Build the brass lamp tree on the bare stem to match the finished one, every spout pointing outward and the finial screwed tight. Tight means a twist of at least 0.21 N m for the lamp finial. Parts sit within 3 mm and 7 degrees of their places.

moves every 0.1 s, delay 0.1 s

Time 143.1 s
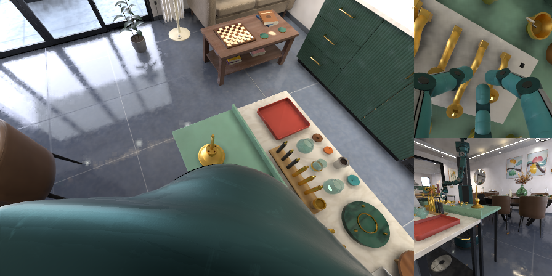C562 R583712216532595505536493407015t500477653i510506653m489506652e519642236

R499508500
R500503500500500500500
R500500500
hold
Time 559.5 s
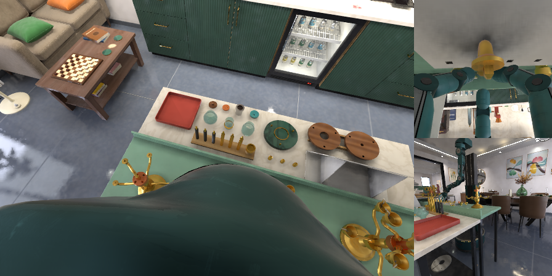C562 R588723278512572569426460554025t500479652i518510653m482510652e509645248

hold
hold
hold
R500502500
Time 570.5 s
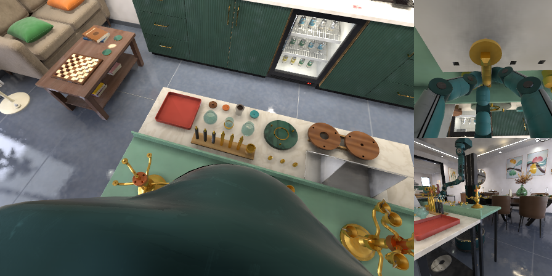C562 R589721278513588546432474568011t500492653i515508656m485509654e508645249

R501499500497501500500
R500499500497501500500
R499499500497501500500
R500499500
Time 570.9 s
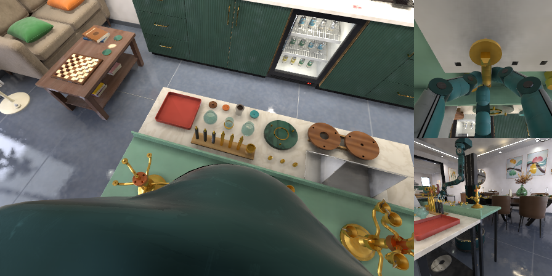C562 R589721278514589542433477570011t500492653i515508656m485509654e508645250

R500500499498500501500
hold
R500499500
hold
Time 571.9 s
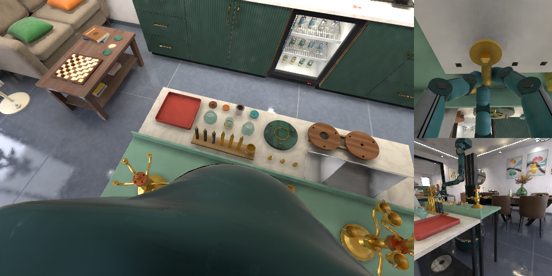C562 R589721278514591540433479571011t500492653i515508656m485509654e509645250

R500502501
R500502500499500499500
R500502500
R499503500499500500500
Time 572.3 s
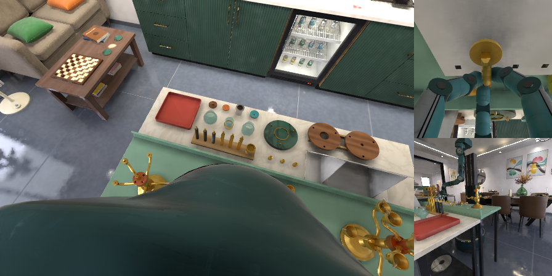C562 R589722278515591539434480572011t500492653i515508656m485509654e509645250

R500503500
R500503500
R501503500499501500500
R500503500
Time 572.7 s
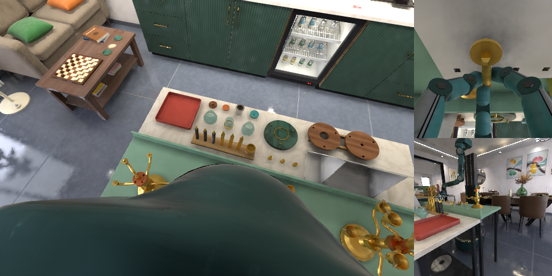C562 R589723278515591538434481572011t500492653i515508656m485509654e509645250

R500503501
hold
hold
hold
Rt500500499i494497498m501500499
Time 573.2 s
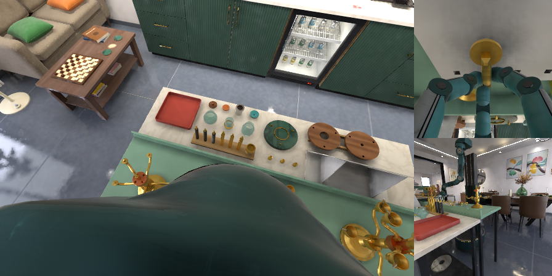C562 R589725278515592537434481573011t500492653i515508656m485509654e510645251

Rt500500499i499500500m501500500
Rt500499500i501500500m499501500
R500500500t500499500i501501499m498501500
Rt500499500i502501499m497502500
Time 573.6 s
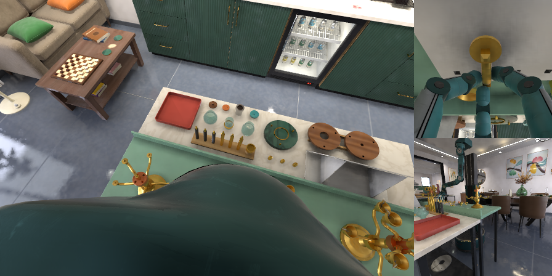C562 R589725278515592537434481573014t500490653i516509657m485509654e510645251

Rt500498500i502501499m497502500
Rt500491499i504503498m494503499
Rt500487500i506503498m492504499
Rt500490500i504502498m495503499
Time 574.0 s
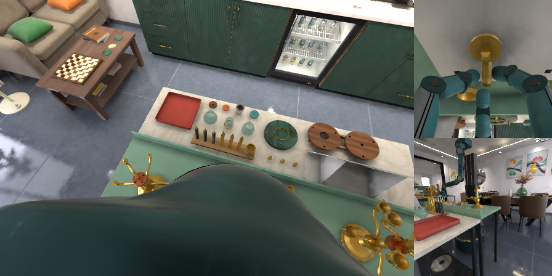C562 R589725278515592537434481573024t500484653i519511654m480512653e510645251

Rt500495500i501501499m499500500
Rm503499499
hold
Rm502499500
Ri499499499
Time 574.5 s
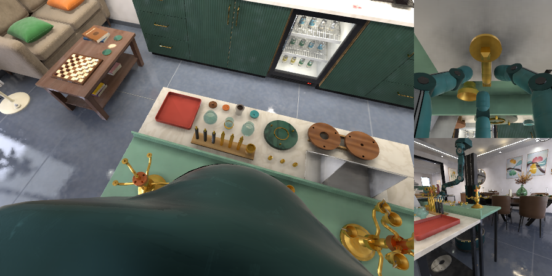C562 R589725278515592537434481573032t500476653i522512653m479512652e510645251

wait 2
R500500500501499500500
R500500499502499500500
R499501499504499500500
R499501499505499499500
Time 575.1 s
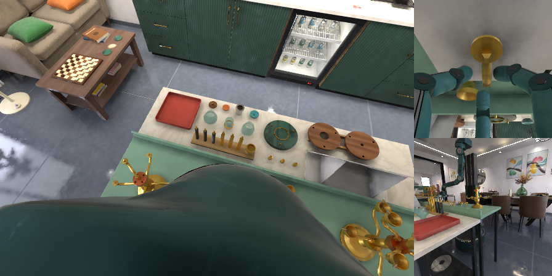C562 R589725278515591539434480572031t500476653i520512652m479512653e510645251

R499502499505498499500
R499502499506497499500
R499502499507497500500
R499502499508497499500
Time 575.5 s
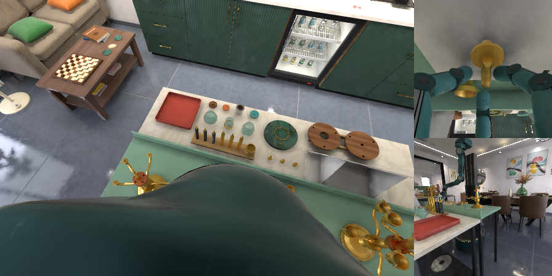C562 R589725278514587547431475568031t500476653i520512652m479512653e509645250

R499502499508497499500
R498502499508497499500
R499501499509497499500
R499501498508497499500
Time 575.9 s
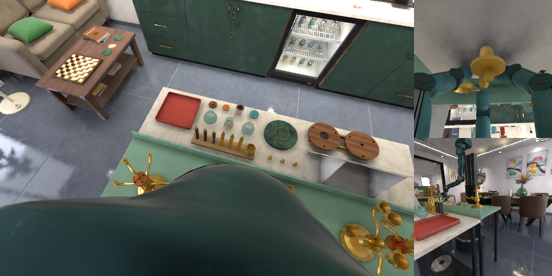C562 R588726278513581557428468561031t500476653i520512652m479512653e509645249

R499502498508497499500
R499502499507497499500
R499501499506498499500
R500501499505498499500
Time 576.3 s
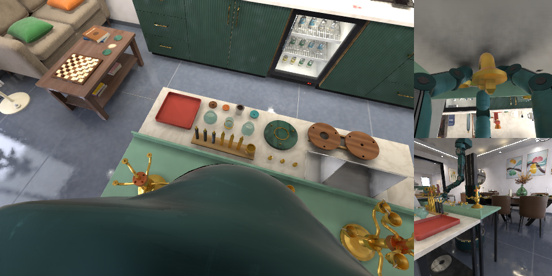C562 R588726278511574566425462554031t500476653i520512652m479512653e510645249

R500501499504499500500
R500501500504499500500
hold
hold
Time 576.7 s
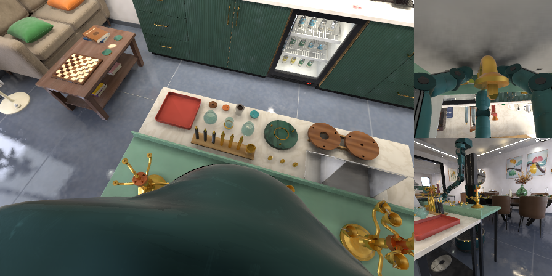C562 R588726278511570571424460551030t500477652i520512652m479512653e512644248

hold
R499500500t500499500
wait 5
R499501500
hold
hold
R499502500
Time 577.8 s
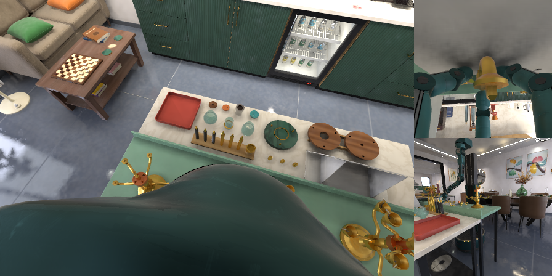C562 R587727278511570571424460551030t500477652i520512652m479512653e512644248

R499503500
Rt500498501
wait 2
Rt500503501i497499501
hold
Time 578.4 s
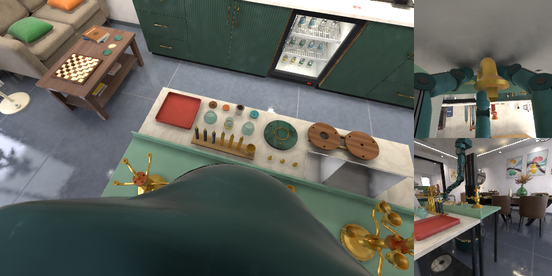C562 R588727277511569571424460551030t500478652i520512652m479512653e512644248

hold
Ri497499501
R500501500t500500501
Rt500501501i497499501
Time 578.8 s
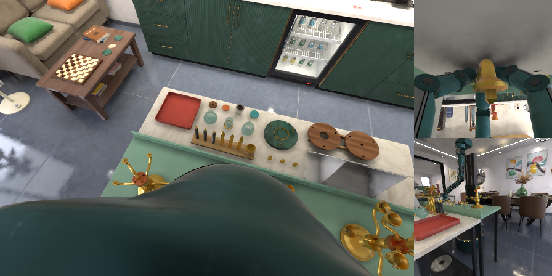C562 R587727277511570571424460551025t500482652i518510654m479512653e512644248

Rt500501501
Rt500501501i497499501
Rt500501501i497498500
Ri497498500
Rt500501501i496498499
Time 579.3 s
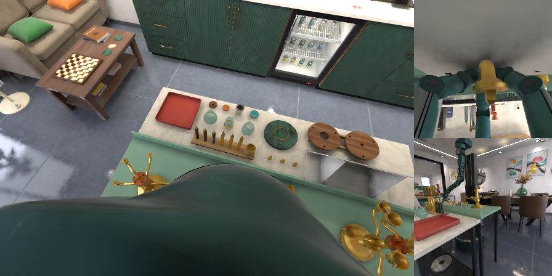C562 R587727277510570571424460551020t500485653i514508655m479512653e512644248

Ri495497499
Rt500501500i495497498
Rt500501500
Rt500501500
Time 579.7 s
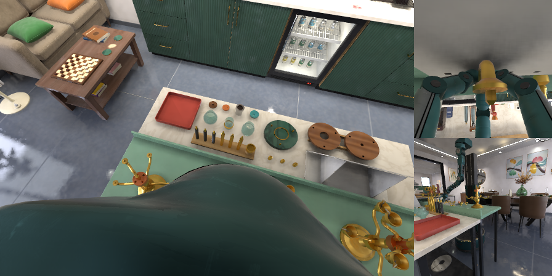C562 R587727277510570571424460551014t500487653i508505653m479512653e512644248

Rt500502501
hold
Rt500504500m502499500
Rt500506498
Rt500504498
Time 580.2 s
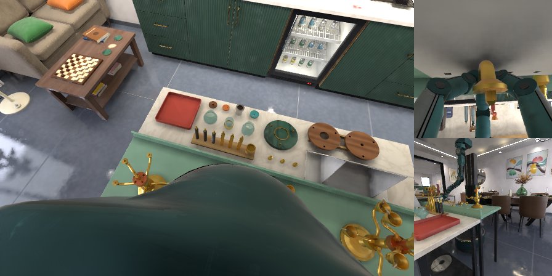C562 R587727277510570571424460551010t500491654i508504653m481511653e512644248

Rt500504498
Rt500502498
Rt500501498
Rt500500498
hold
Rt500501499i498499499
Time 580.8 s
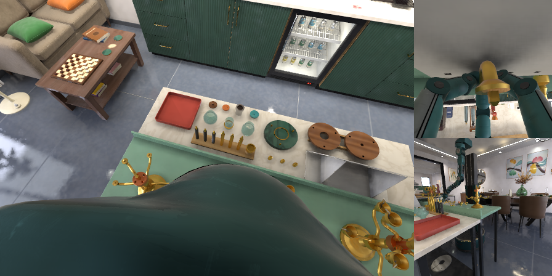C562 R587727277510570571424460551010t500491652i508505653m481511653e512644248

Rt500503500i497498499
Rt500504500
hold
Rt500504500i496498498
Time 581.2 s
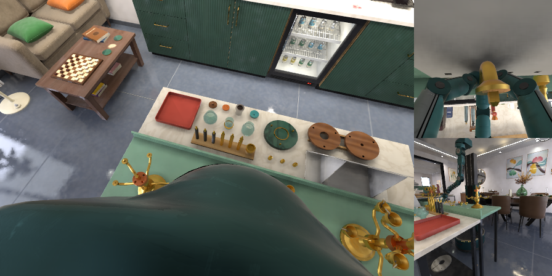C562 R587727277510570571424460551009t500492653i508504653m481511653e512644248

Rt500500499i499500499m502499500
hold
Rt500498499
Rt500500498m502499499
Rt500501499i498499498m503498499
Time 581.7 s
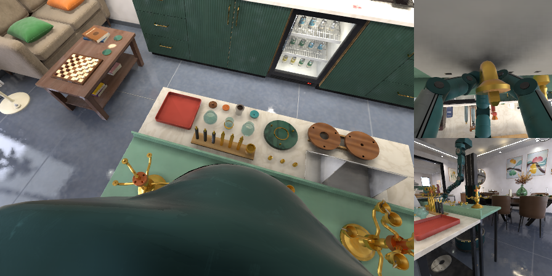C562 R587727277510570571424460551010t500491652i508505653m482510653e512644248

Rt500502500i497498498m504498498
hold
hold
hold
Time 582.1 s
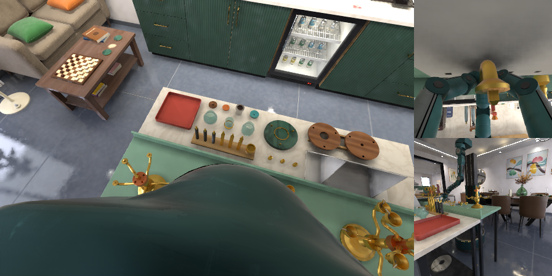C562 R587727277510570571424460551009t500490652i508505652m483510652e512644248

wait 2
R500499501499500501500
R501499501498500501500
R501498501498500501500
R501498501498500501500
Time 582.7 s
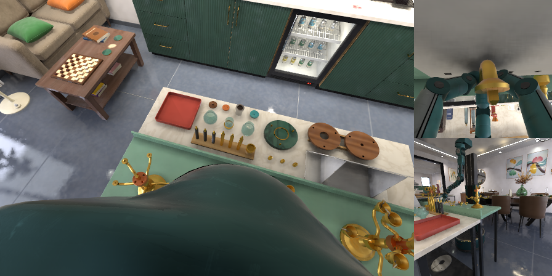C562 R587727278510571570424460551009t500490653i508505652m483510652e512644248

R501498501497500502500
R501498500497500502500
R501497501497500501500
R500498501498500501500
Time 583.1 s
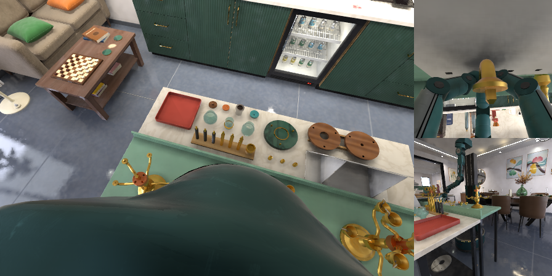C562 R588726278508574567425460553009t500490653i508505652m484509652e512644248

R500499501498500501500
R501498500498500501500
R500498501498500501500
R500497501
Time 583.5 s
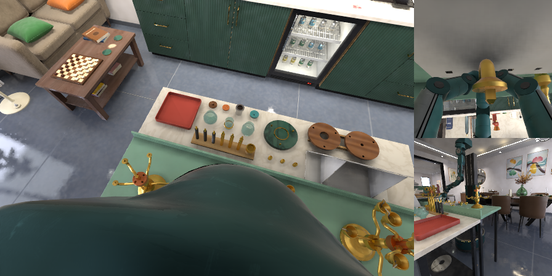C562 R588726278507576565426461554009t500490653i508505652m484509652e512644249

R499497501
hold
hold
hold
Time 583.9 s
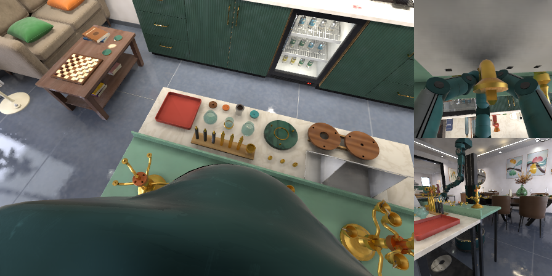C562 R588725278507576564426461554008t500490653i508505652m484509652e512644249

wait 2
R500499500
R500498500
R500497499
R500496499
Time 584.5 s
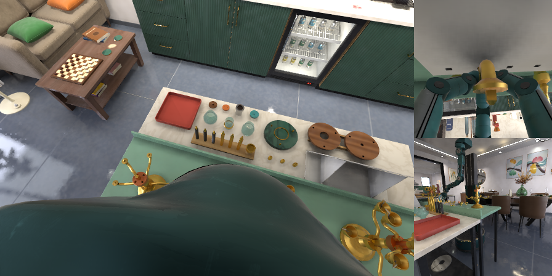C562 R588725278507576564426461554008t500490653i508505652m484509652e512644249

R500495500
R500495500
R500496500
R499497500i499499500m499501501
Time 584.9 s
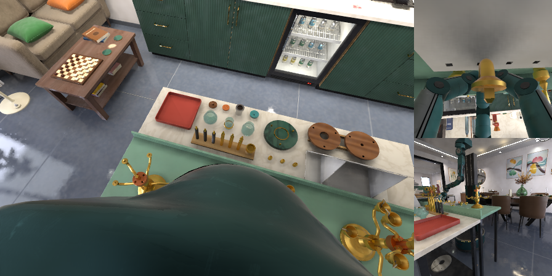C562 R588723278507576564426461554009t500490653i508505652m484509652e511645249

R500497500t500503499i498499500
R500498500t500505499i497498500m498501502
Rt500506498i496498499m499501501
Ri495497498
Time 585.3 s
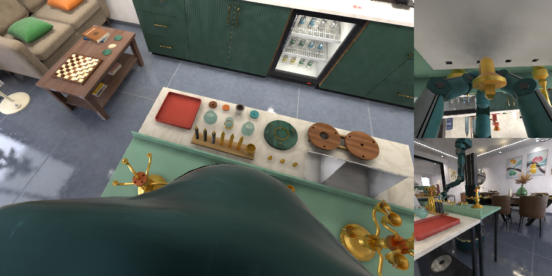C562 R588722278507576564426461554010t500491653i508505654m482511653e510645249

Ri496498498m501499499
hold
hold
R500497500500499500500
